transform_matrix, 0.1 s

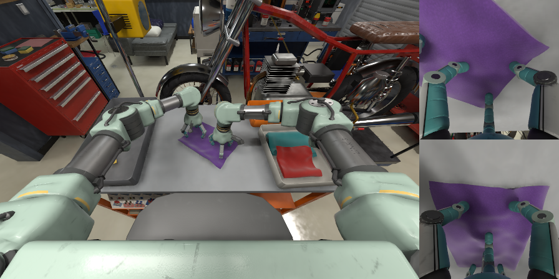R 507 -59 896, 0 1 -100, -43 90 0, 81, tips 0 -49 146, 41 24 147, -43 24 147. L 611 80 896, 1 0 -100, -44 90 0, 82, tips 0 49 147, 42 -25 147, -43 -25 147. Base. Head 0 52. Camera 102 0 1488, 61 0 -79, 0 -100 0
right matrix: -0.901 -0.434 0.002 0.507 -0.434 0.901 0.006 -0.059 -0.004 0.004 -1.000 0.896; gripper: 0.081; thumb: 0.000 -0.049 0.146; index: 0.041 0.024 0.147; middle: -0.043 0.024 0.147
left matrix: -0.898 -0.439 0.007 0.611 -0.439 0.898 -0.001 0.080 -0.006 -0.004 -1.000 0.896; gripper: 0.082; thumb: 0.000 0.049 0.147; index: 0.042 -0.025 0.147; middle: -0.043 -0.025 0.147
base: 0.000 0.000 0.000
head: 0.000 0.907

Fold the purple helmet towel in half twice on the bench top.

right matrix: -0.963 -0.271 0.002 0.484 -0.271 0.963 0.006 -0.048 -0.003 0.005 -1.000 0.894; gripper: 0.082; index: 0.043 0.026 0.148; middle: -0.042 0.024 0.147
left matrix: -0.963 -0.268 0.000 0.611 -0.268 0.963 -0.001 0.070 0.000 -0.001 -1.000 0.893; gripper: 0.081; thumb: 0.000 0.048 0.147; index: 0.043 -0.025 0.147; middle: -0.042 -0.026 0.147
head: -0.001 0.907
